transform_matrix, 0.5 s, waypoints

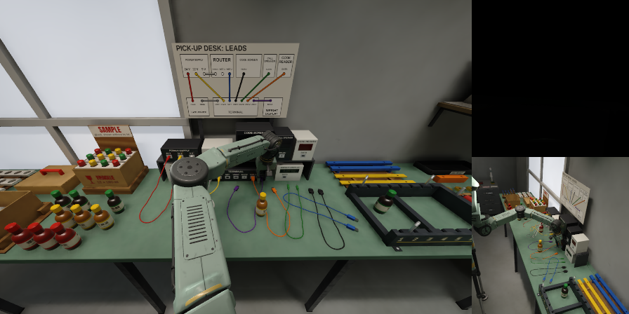R 870 -136 48, 23 1 -97, 5 -100 0, 28. Base. Head 0 33. Camera 245 0 580, 84 0 -54, 0 -100 0
matrix: 0.972 0.054 0.231 0.870 0.053 -0.999 0.012 -0.136 0.231 0.000 -0.973 0.048; gripper: 0.028
base: 0.000 0.000 0.000
head: 0.001 0.575

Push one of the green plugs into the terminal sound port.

matrix: 0.972 0.050 0.228 0.862 0.049 -0.999 0.010 -0.137 0.228 0.001 -0.974 0.063
base: 0.000 0.000 -0.001
head: -0.011 0.580
